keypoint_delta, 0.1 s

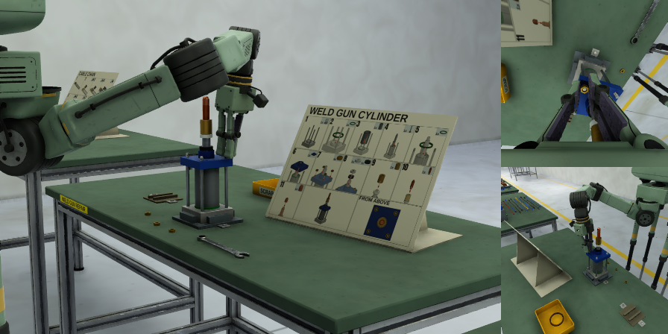R -51 234 1645, -14 99 3, -60 -6 -79, 13. Base. Camera 408, 0 17 99, 100 0 0

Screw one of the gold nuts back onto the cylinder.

R500500501498500493502500502 B500500500
